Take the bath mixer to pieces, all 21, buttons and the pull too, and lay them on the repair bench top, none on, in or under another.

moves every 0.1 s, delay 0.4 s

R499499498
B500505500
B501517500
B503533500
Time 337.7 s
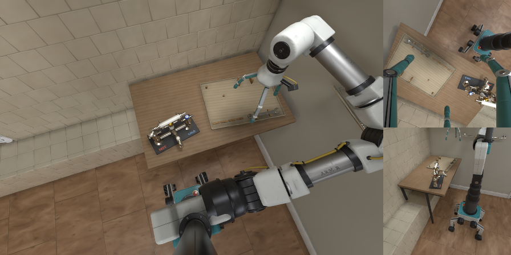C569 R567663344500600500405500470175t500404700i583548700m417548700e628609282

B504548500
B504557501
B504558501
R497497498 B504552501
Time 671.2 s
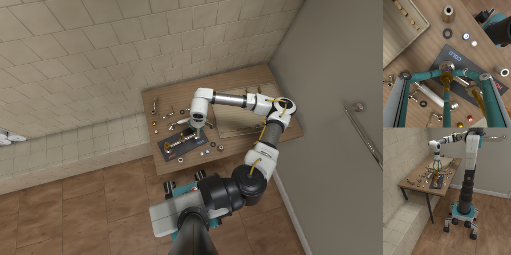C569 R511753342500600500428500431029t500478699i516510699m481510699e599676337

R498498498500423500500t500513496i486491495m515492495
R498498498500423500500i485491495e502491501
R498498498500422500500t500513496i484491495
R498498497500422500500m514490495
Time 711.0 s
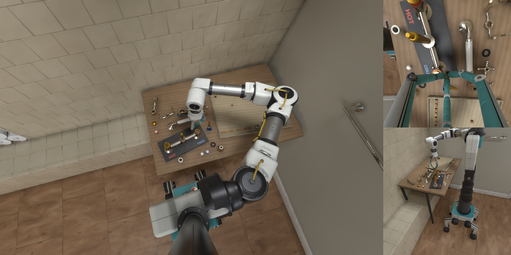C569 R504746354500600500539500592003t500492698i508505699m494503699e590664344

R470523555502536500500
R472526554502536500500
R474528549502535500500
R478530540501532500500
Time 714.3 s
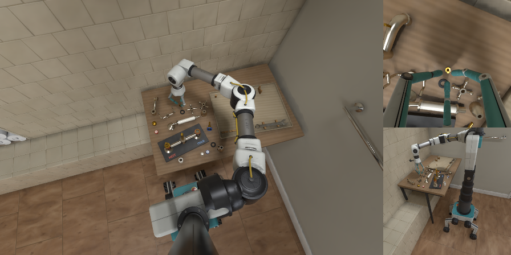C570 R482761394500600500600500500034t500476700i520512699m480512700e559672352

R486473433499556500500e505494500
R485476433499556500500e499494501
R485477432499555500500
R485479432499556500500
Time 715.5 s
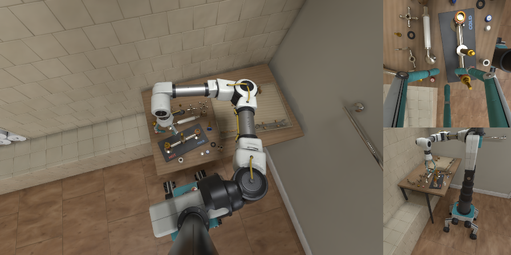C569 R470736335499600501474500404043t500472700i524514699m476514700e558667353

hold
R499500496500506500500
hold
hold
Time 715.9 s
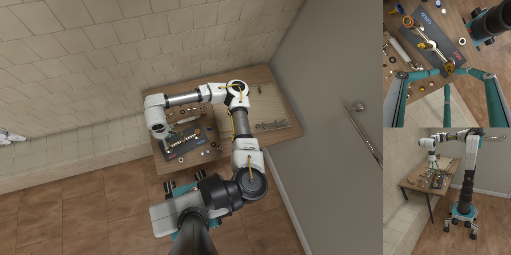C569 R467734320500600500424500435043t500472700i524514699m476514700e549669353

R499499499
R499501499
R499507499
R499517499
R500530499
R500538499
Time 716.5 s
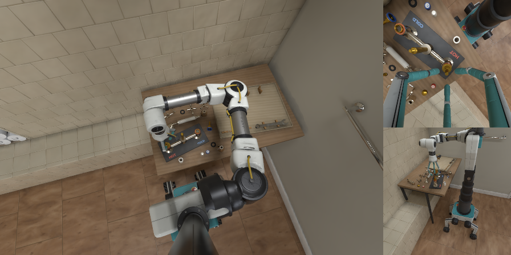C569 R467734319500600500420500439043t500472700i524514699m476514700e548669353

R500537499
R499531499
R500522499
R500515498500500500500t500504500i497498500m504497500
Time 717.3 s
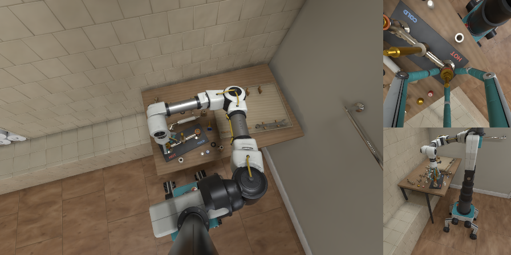C569 R467751319500600500420500439043t500472700i524514699m476514700e550678351

Rt500507498i493496498m509495497
Rt500510496i489493496m513492495
hold
R499499498500493500500t500509497
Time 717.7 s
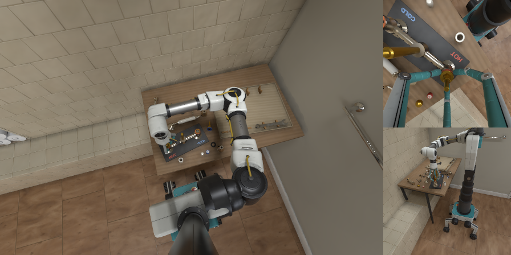C569 R467752319500600500420500439032t500478700i519511699m481511700e549679351

R499499498500471500500m512492496
R499499498500449500500t500510498i490494497
R500499499500432500500m513492496
R499498499500426500500i490493496e500482504
R500499499500424499500t500511497
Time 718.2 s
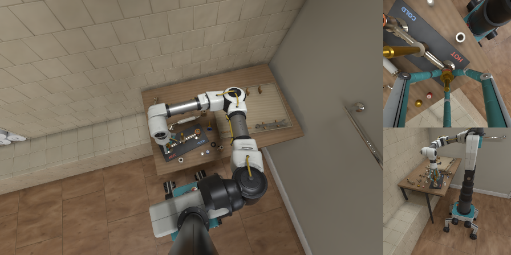C569 R467752319500600500426500433029t500478699i518510699m482510699e549679351

R499499499500424499500t500510497i491492497m513494496
R500499499500424500500t500509497i491493497m512495496
R499498499500424500500
R500499499500424500500
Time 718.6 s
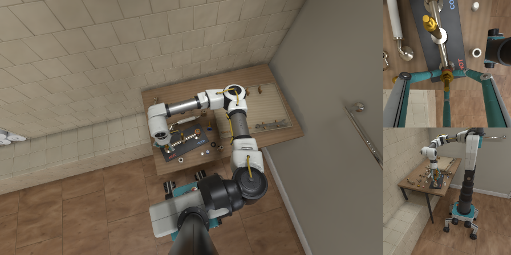C569 R467752319500600500497500400029t500479699i517511699m482509699e549674352

R499499499500424500500
R499499499500424500500i490491496m512493496e500486502
R499499499500424500500
R499498499500424500500t500510497i489490495m514493495
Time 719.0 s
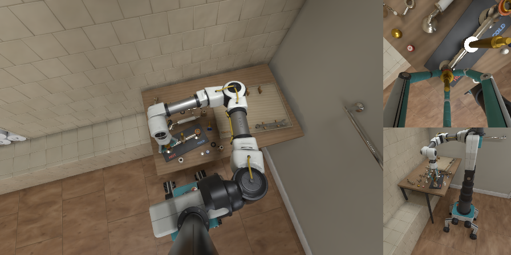C569 R467752319500600500575500433029t500479699i518511699m482510699e548670353

R499499499500424500500t500511497i488490495m515492495
R499499499500424500500i487490495
R499499499500424500500
R499498498500424500500i487489495m516491494
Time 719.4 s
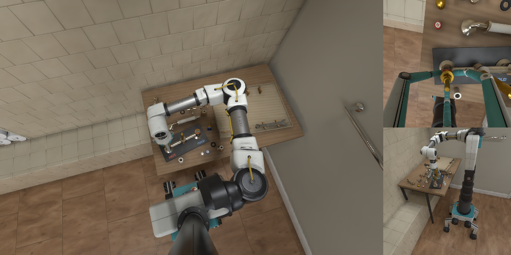C569 R467752319500600500599500514029t500479698i518511699m483510699e547665354

R499498498500424500500t500512497i486489495m517490494
R499499498500424500500e500488501
R499499498500424500500
R499499498500424499500
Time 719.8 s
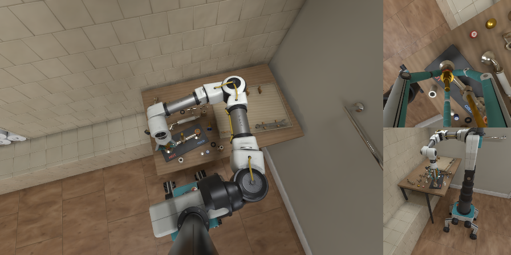C569 R467752319500600500562500579028t500479698i518511699m483510699e547663354

R499499498500424499500
R499499498500425499500
R500499498499425500500
R500499498499424500500
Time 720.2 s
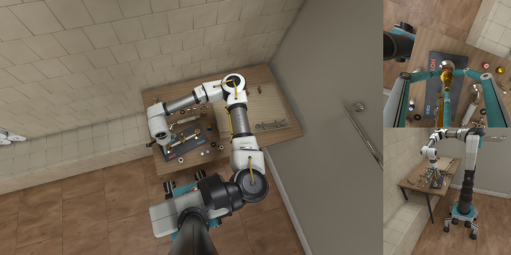C569 R467752319500600500469500595028t500479699i518511699m482510699e545659354

R500499499499431500500t500508498i491493497m511494496
R500499499500453499500t500502499i498498499m503498499
R500499499500476499500t500499500i501500500m499500500
Rt500499500i501501500
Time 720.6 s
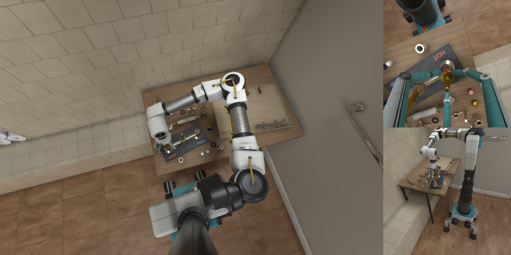C569 R467752319500600500408500538028t500479699i517510699m482511699e545657354

R500499499500498500500t500498500i502500500m499501500
Rt500497500i502501500m499502500
Rt500498500m499502500
Rm499501500
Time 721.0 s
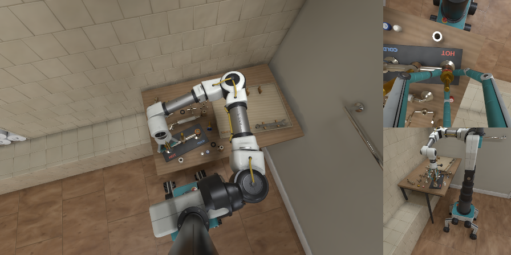C569 R467752319500600500400500497032t500477699i519512699m480511700e545656354

R499499499i501500500m498501500
Rt500499501i502500501
hold
Ri501501500
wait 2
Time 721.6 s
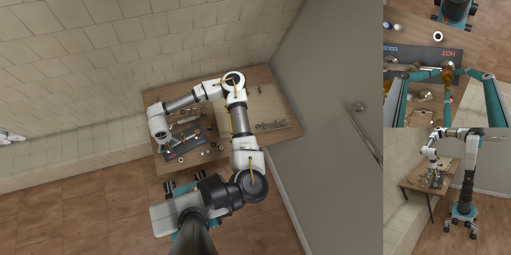C569 R467752319500600500400500497039t500474700i522513700m478513700e545656354

R499499498500523500500
R499499498501547500500e501501500
R499499499501566500500
R499499499501571500500
R499499499500573500500
R500500499500573500500
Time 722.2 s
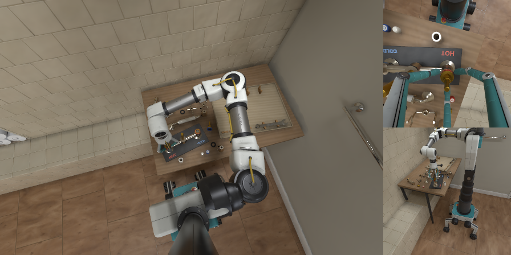C569 R467752319500600500402500518039t500474700i522513699m477513700e545657354

R500500499500574500500e505507500
R500499499500573500500
R499499499501573500500
R499499499501573500500
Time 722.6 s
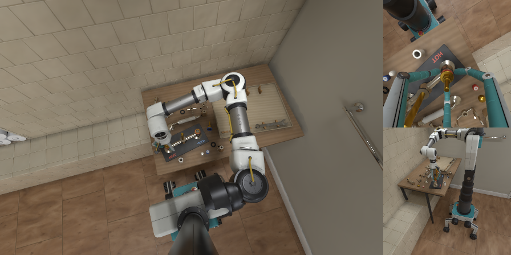C569 R467752319500600500446500584039t500474700i522513699m477513700e545659354

R499499498501573500500
R500499498501573500500
R500499498500573500500e505508499
R500499499500574500500
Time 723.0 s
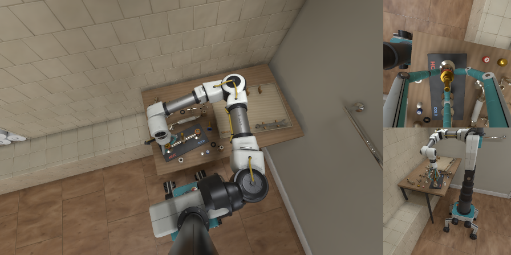C569 R467752319500600500527500596039t500474700i522513699m477513700e546661354

R499499499500574500500
R499500499501573500500
R499500499501573500500
R499499499501573500500
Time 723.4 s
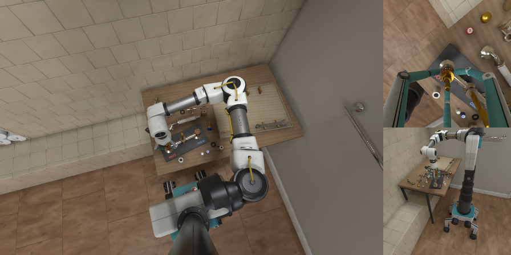C569 R467752319500600499590500544039t500474700i522513699m477513700e547664354

R499499499501573500500e504509499
R499499499500573500500
R500499499500573500500
R500499498500570500500t500504500i498499501m503498500
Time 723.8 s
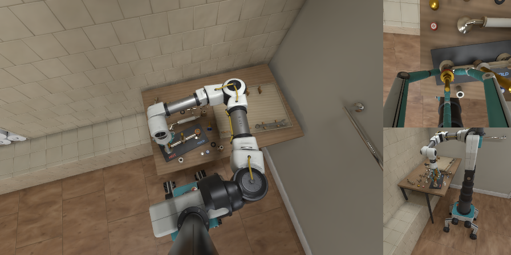C569 R467752319500600500593500462039t500474700i522513699m477513700e548668354

R500499499501550500500t500506500i497498501m504497500
Ri496497500m504497500
R499499499500510500500t500503499i497498499m503498499
Rt500507497i492495497m508495497
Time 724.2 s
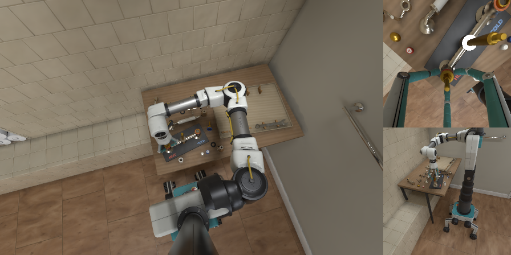C569 R467752319500600500534500406038t500475700i522513699m478513700e549672353

Rt500511496i487493495m513492495
Rt500512496i486492495
Rm513492496
hold
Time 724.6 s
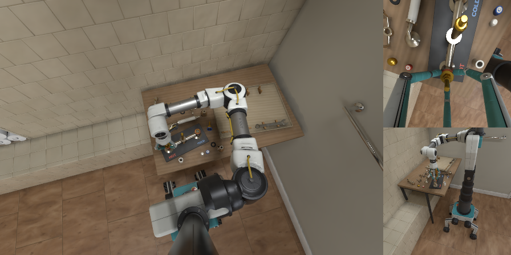C569 R467752319500600500511500401030t500478699i519511699m482511699e549673353

hold
R499499498500476499500
R499499498500453499500i486492495m513492495
R499498498500434500500e500486503
R500498498500429500500t500512497i486491495m515493495
R500498498500427500500
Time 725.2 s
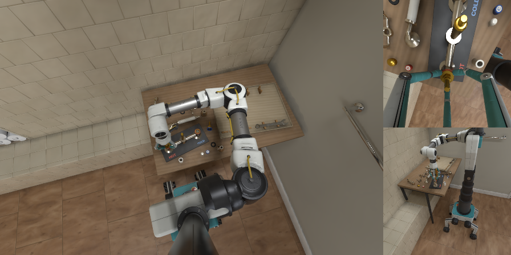C569 R467752319500600500511500401029t500479699i518511699m482510699e549673353

R500499499500427500500
R500499499500426500500
R500499499500426500500
R500498499500426500500
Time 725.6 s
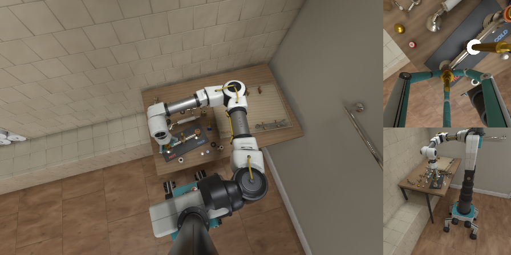C569 R467752319500600500580500440028t500479699i518511699m482510699e548668353

R499498499500427500500t500512496i485490494m516493494e499488501
R499498499500427500500
R499499499500427500500
R500499499500427500500
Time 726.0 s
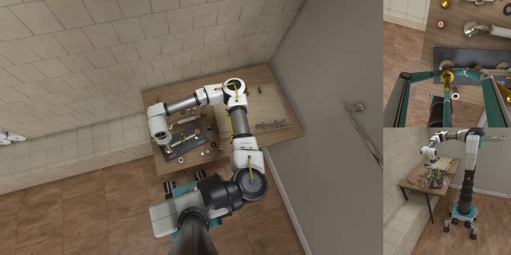C569 R467752319500600500598500520028t500480699i518511699m482510699e547665354

R500498499500427500500
R499498499500427500500
R499498499500426499500
R499498499500426499500e499490501
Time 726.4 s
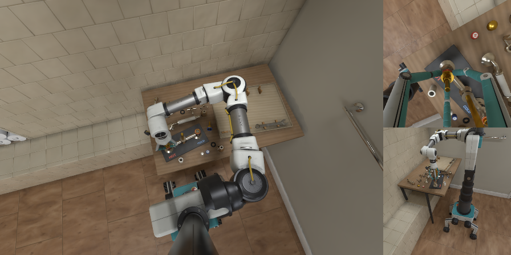C569 R467752319500600500551500586028t500480698i518510699m482510699e546662354

R499498499500426500500
R499498499499427500500
R499498499499427500500
R499499499500427499500
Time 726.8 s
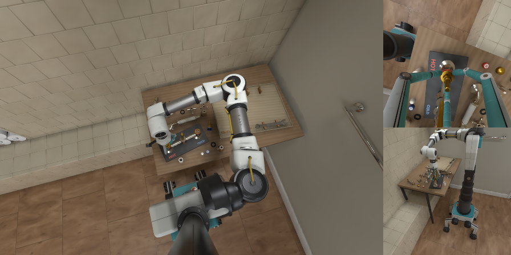C569 R467752319500600500469500595028t500480698i518510699m482510699e546659354

R499499498500430500500t500509498i489493496m512494496
R499498498500450500500t500503499i496498499m504498499
R499498499500473500500t500499500i501500500m500501500e501495500
Rt500499500i502500500m499501500
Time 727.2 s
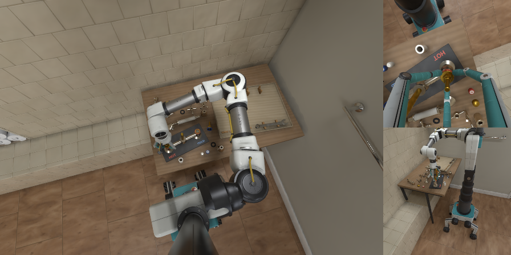C569 R467752319500600500409500541028t500480698i518510699m482510699e545657354

Rt500499500i502500500m499501500
R500499498t500499500i502501500m499501500
Rm499501500
hold
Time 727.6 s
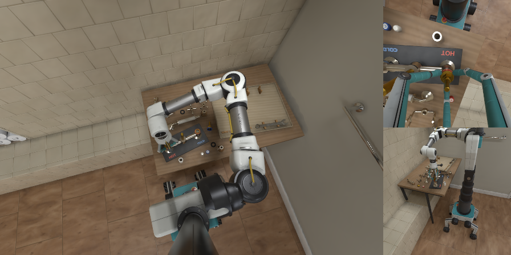C569 R467752319500600500400500498032t500478699i519511699m480511699e545656354

Rt500499500m499501500
Rt500498500i501501500m499501500
Rm499501500
Rt500498500
hold
Rm499500500
hold
R499499499500512500500
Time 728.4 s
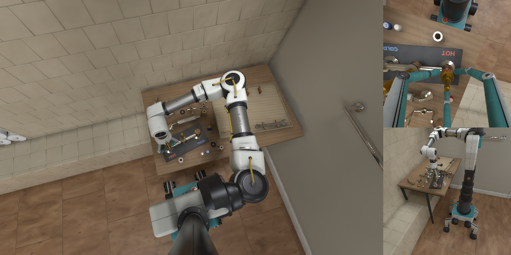C569 R467752319500600500400500498039t500474699i522513699m478513699e545655354

R499500499500534500500
R499500499500556500500
R499499499500568500500
R499499499501572500500e503506500
R500499499501573500500
R500499499501573500500
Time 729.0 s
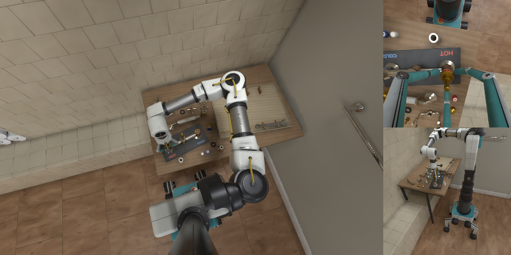C569 R467752319500600500404500527039t500474699i522513699m477513699e545657354

R500499499500573500500
R499499499500573500500e504506500
R499499499500573500500
R499499499501573500500
